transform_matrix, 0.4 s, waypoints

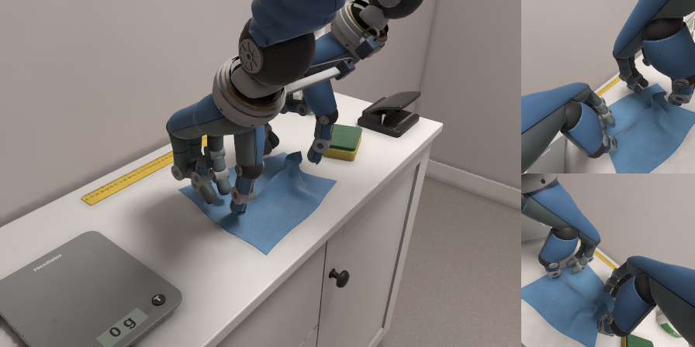R 758 -24 65, -1 0 -100, 98 19 -1, 66, tips 26 30 198, 42 121 200, 11 122 200, -18 65 106. L 768 141 43, -1 0 -100, -99 14 1, 30, tips 26 -47 198, 42 -102 199, 11 -103 199, -18 -64 106. Camera 341 564 472, 54 -64 -55, -77 -64 -1
right matrix: -0.189 0.982 -0.007 0.758 0.982 0.189 0.001 -0.024 0.003 -0.006 -1.000 0.065; gripper: 0.066; thumb: 0.026 0.030 0.198; index: 0.042 0.121 0.200; middle: 0.011 0.122 0.200; ring: -0.018 0.065 0.106
left matrix: -0.143 -0.990 -0.008 0.768 -0.990 0.143 0.005 0.141 -0.004 0.008 -1.000 0.043; gripper: 0.030; thumb: 0.026 -0.047 0.198; index: 0.042 -0.102 0.199; middle: 0.011 -0.103 0.199; ring: -0.018 -0.064 0.106

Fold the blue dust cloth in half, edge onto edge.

right matrix: -0.118 0.993 -0.004 0.751 0.993 0.118 -0.005 -0.030 -0.005 -0.005 -1.000 0.051; gripper: 0.052; thumb: 0.028 0.040 0.197; index: 0.041 0.113 0.199; middle: 0.011 0.114 0.198; ring: -0.018 0.065 0.102
left matrix: -0.226 -0.974 -0.009 0.766 -0.974 0.226 0.007 0.147 -0.005 0.011 -1.000 0.047; thumb: 0.026 -0.047 0.197; index: 0.042 -0.102 0.200; ring: -0.018 -0.065 0.106
